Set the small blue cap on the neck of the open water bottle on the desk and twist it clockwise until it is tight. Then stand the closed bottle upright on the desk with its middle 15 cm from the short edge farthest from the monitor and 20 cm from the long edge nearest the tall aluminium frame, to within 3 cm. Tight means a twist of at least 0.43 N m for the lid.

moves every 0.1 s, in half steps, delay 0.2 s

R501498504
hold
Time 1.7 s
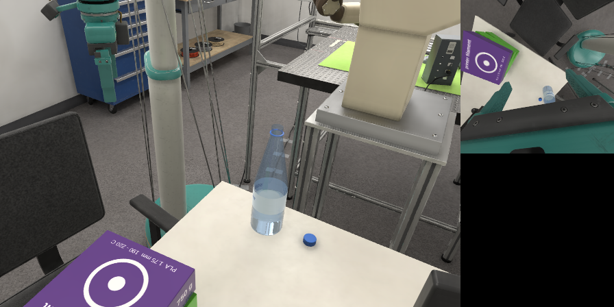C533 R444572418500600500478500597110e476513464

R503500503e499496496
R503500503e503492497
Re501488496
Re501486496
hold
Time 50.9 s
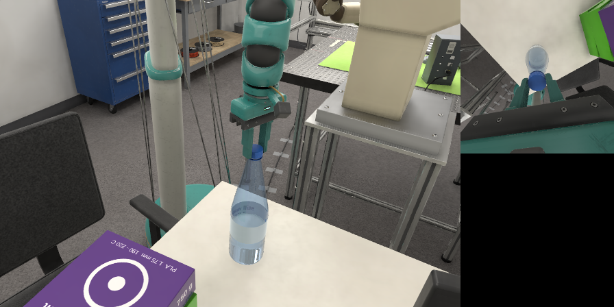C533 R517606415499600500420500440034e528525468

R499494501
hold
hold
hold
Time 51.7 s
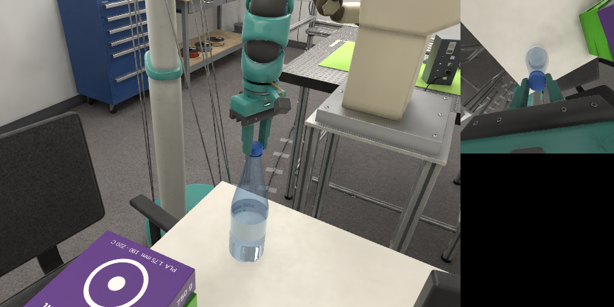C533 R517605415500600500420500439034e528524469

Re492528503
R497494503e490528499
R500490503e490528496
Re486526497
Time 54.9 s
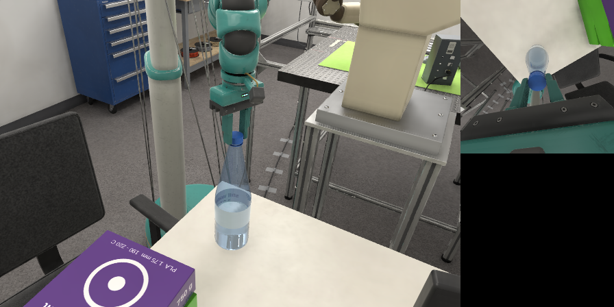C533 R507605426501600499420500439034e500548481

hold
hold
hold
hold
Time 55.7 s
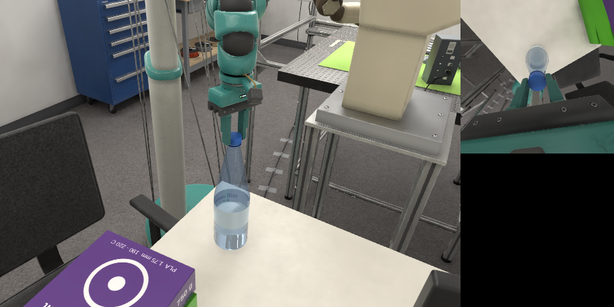C533 R506606427501600499420500439034e498548482

R504498507
R503496506
hold
hold
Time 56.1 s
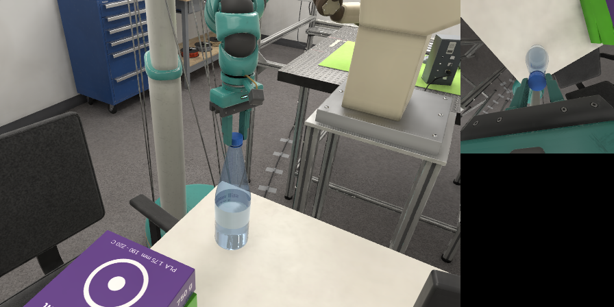C533 R507607428501600500420500439034e498549482

R499494504
hold
hold
hold
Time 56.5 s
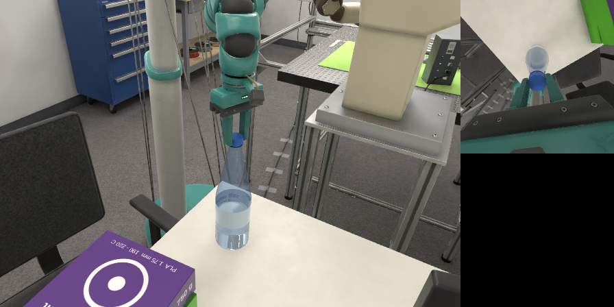C533 R507607428501600499420500439034e497549483

R501494504
hold
hold
R499496504
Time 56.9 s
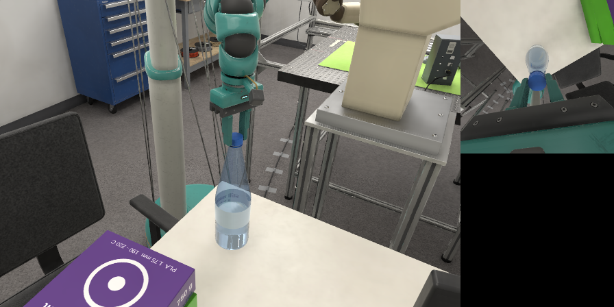C533 R507607428501600499420500439034e497549483

R500498506
hold
R500500503
hold
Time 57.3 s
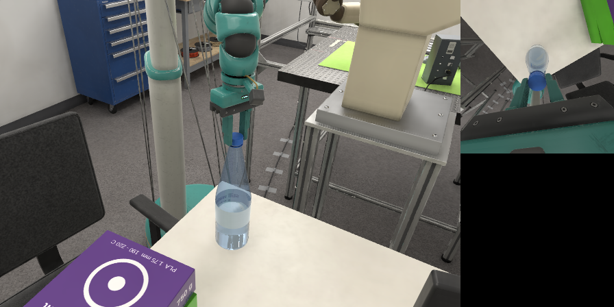C533 R507607428501600499420500439034e497549483

R500494503
hold
hold
hold
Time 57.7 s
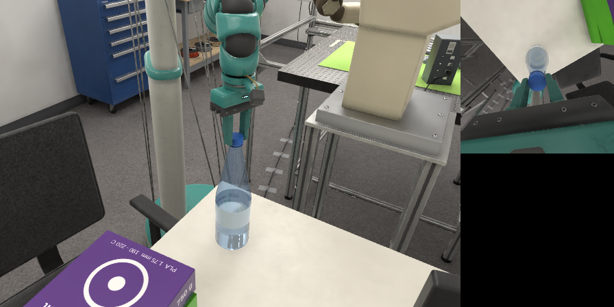C533 R507607428501600499420500439034e497549483

hold
hold
R500500503500500500540
R500500503500500500540
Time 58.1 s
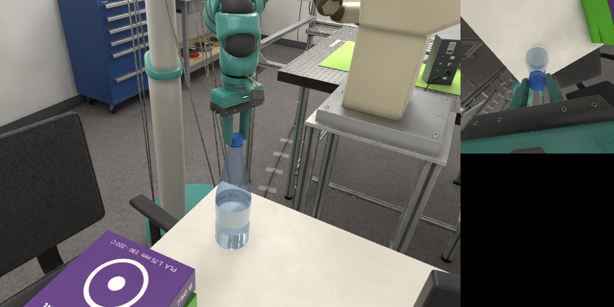C533 R507607428501600499420500439034e497549483

R500500503500500500540
R500500503500500500536
hold
hold
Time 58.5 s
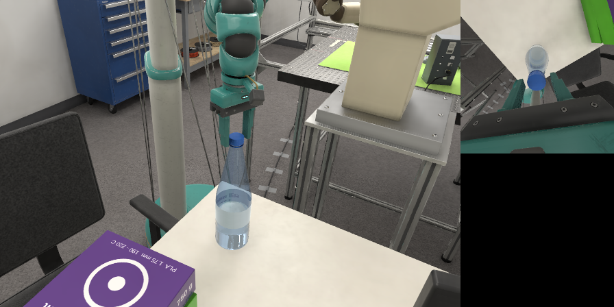C533 R507607428501600499420500439063e498549483

R500498503500500500505
R501498501
R504496499497500500504
R507494493e506506492
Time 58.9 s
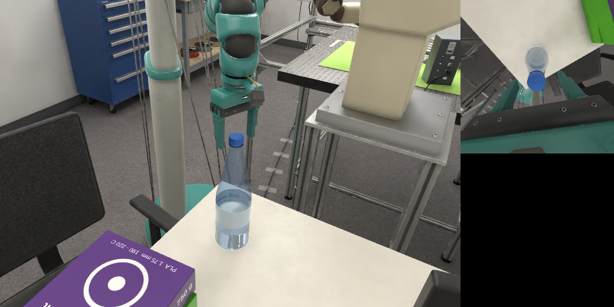C533 R507607428501600500420500439079e498549482

R510490487496500501504e510506487
R513486482494500500500
R514484480494500500505
R517480477493500501500
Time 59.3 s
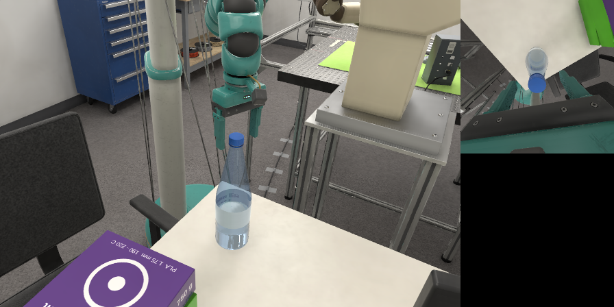C533 R509606426500600498420499439087e498550481

R518476476492500500505e523494483
R517470475492500500500e521492482
R513462473493500501505
R513456473494500500500
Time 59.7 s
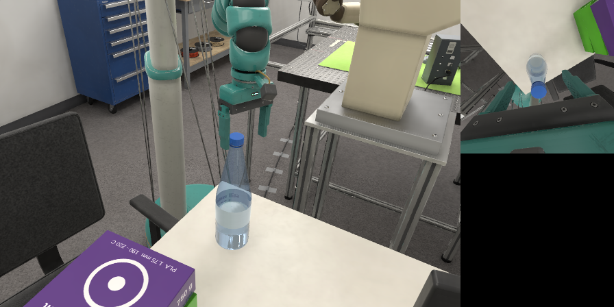C533 R512602420500600493421496439096e503548479

R513450473494500500504
R511446475494500500500e541458482
R510444476494500500503e542454483
R510444479496500501500e542454480
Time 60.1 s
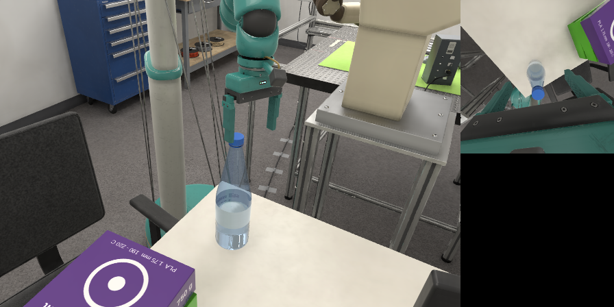C533 R515594414500599489420493440105e508543475

R507450482497500503500e537460483
R506456483496500501500e534462486
R503464489e530464490
R503476494e524472493
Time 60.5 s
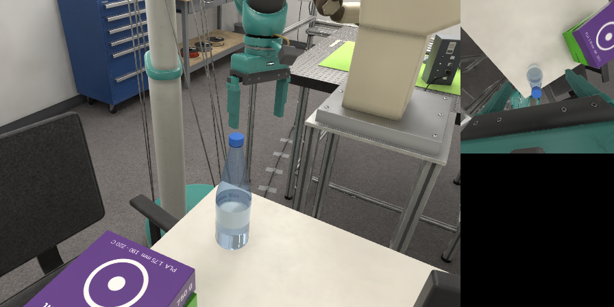C533 R517583409499599486421491440108e516533471

hold
hold
hold
hold
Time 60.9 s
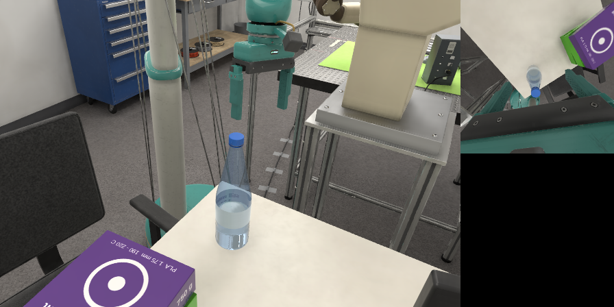C533 R517578407499599485421490440108e520528470

hold
hold
hold
hold
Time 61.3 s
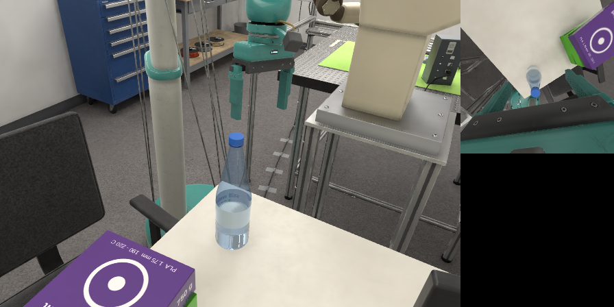C533 R517578407499599485421490440108e520528470

hold
hold
hold
hold
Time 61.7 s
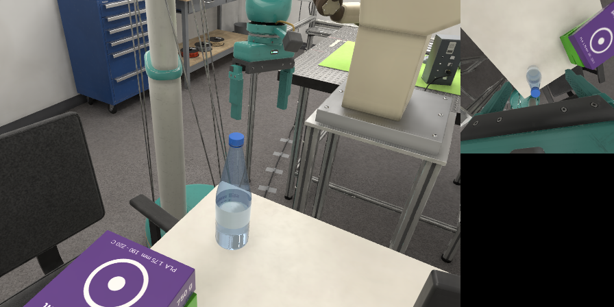C533 R517578407499599485421490440108e520528470

done
